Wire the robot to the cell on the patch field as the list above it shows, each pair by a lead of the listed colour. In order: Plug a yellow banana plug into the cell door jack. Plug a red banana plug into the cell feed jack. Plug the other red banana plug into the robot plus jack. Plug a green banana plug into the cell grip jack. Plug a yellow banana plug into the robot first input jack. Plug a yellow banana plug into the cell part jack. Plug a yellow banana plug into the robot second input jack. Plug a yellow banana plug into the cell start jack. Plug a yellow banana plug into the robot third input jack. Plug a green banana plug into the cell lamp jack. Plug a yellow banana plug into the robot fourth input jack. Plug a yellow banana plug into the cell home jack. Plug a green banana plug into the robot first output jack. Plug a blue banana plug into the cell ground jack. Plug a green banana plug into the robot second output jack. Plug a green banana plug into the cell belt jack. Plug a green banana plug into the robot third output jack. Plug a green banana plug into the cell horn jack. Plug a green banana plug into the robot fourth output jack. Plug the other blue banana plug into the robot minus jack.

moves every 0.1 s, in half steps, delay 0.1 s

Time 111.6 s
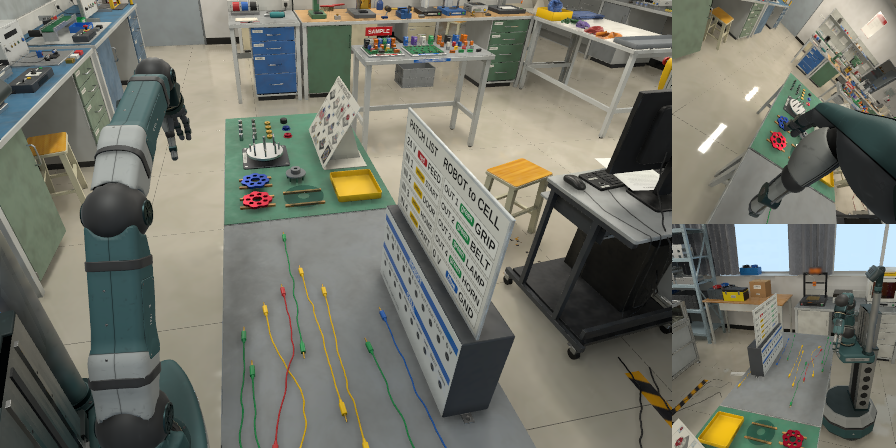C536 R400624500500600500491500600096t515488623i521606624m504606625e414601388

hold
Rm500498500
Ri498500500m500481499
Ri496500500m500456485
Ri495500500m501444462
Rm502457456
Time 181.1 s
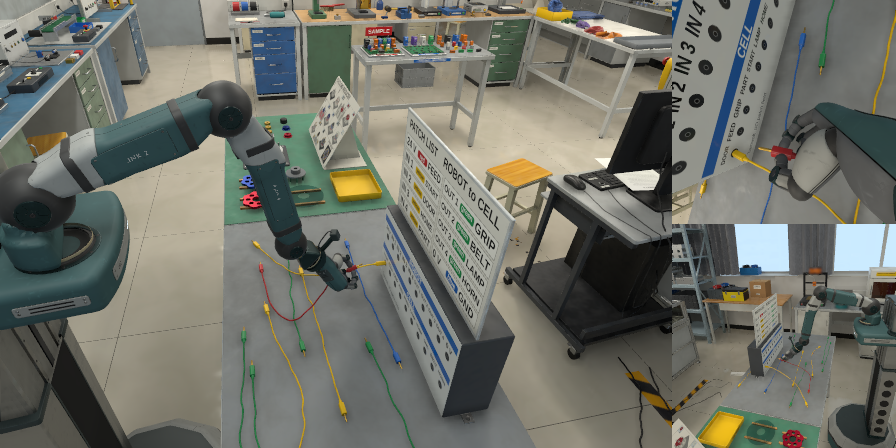C536 R515703470551538577527578444002t517535606i521557609m506545563e451579434

R568540518497500504500
R557526510
R542518504498502502500
R526510500
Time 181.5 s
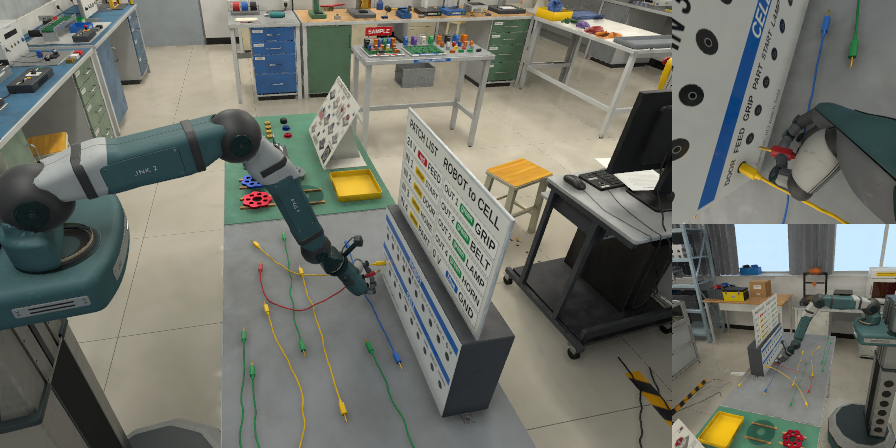C536 R527709473551540576526578442002t518535606i521557609m506545563e453589434

R514506500t502508496i499491495
Rt502505498i499494497
hold
R500500498
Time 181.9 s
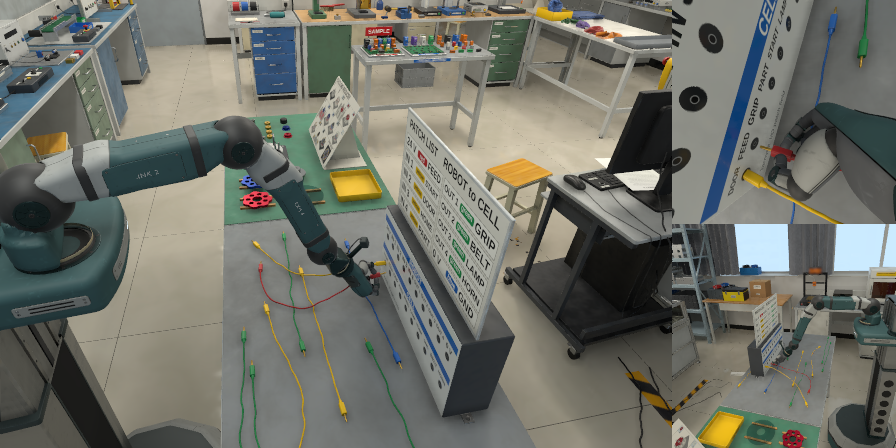C536 R528710473551540576525577442002t518534607i519557609m506545563e453591433

hold
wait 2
R506500503503502496500t501507497i501493496
R512502504505502493500
R512506504
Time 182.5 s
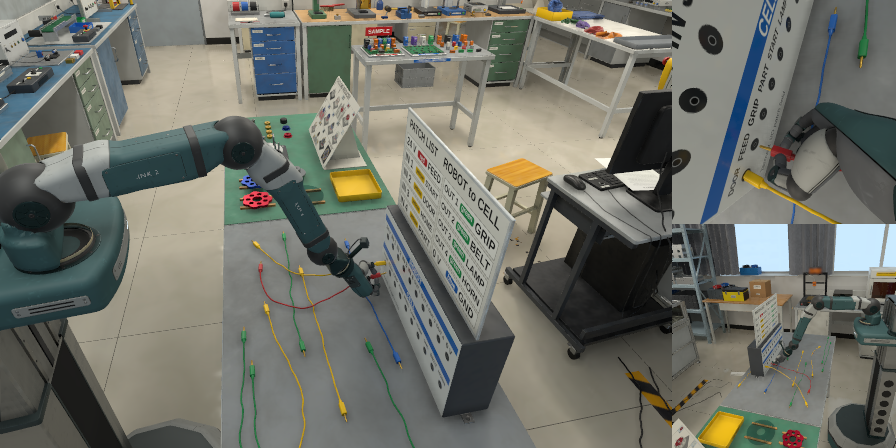C536 R529710473552538576526578443002t519534607i519557609m506545563e454592433

R508508503
R508506503500500498500
R506506503
R506506503
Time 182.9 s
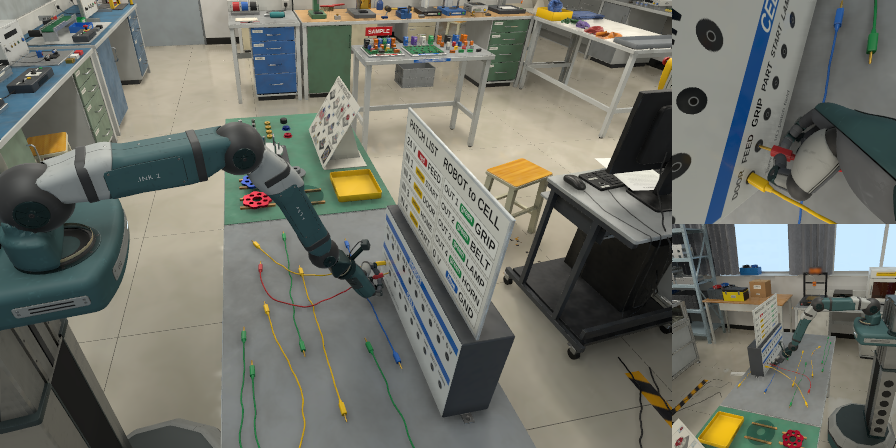C536 R531711474553536577528578444002t519534607i519557609m506545563e454595433

R504504501500500502500
R504498501497500510500
R502492500493500517500
R504490503491502523500t501508496i501492495
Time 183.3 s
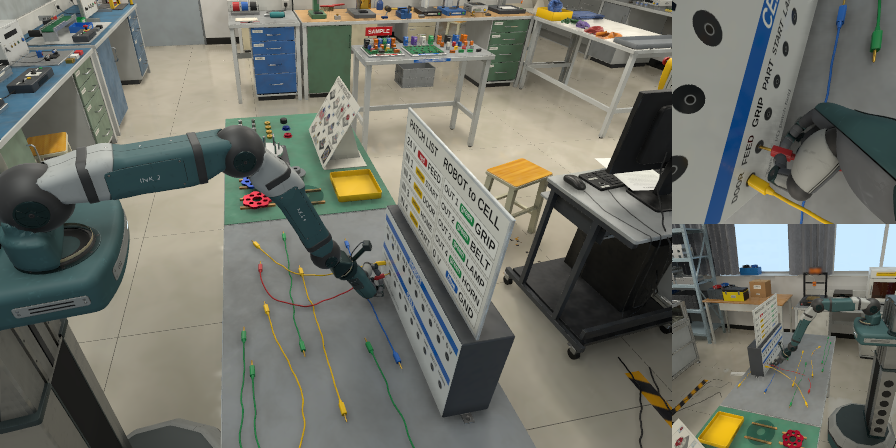C536 R532712475552540576525578442002t518534607i519557609m506545563e454594433

R502490500488502525500i501493496
R502490500491500523500
R502490500491500517500
R502494500494500511500t501510496i501491495
